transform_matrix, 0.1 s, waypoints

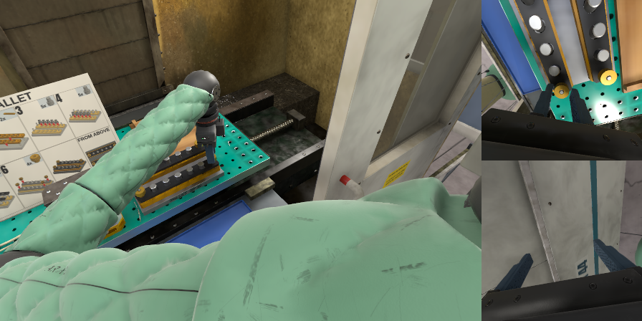R 240 -276 724, 81 8 -58, -57 -10 -81, 110. L 708 174 1019, 0 0 -100, 89 -46 0, 31. Base. Camera 135 370 1568, 64 -32 -70, -49 -87 -4
right matrix: 0.123 -0.572 0.811 0.240 -0.992 -0.097 0.082 -0.276 0.032 -0.815 -0.579 0.724; gripper: 0.110
left matrix: 0.455 0.890 0.001 0.708 0.890 -0.455 0.001 0.174 0.001 0.000 -1.000 1.019; gripper: 0.031
base: 0.000 0.000 0.000

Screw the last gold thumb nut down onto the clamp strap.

right matrix: 0.123 -0.571 0.812 0.240 -0.992 -0.099 0.081 -0.275 0.034 -0.815 -0.578 0.724
left matrix: -0.017 1.000 -0.004 0.708 1.000 0.017 0.000 0.173 0.000 -0.004 -1.000 1.018
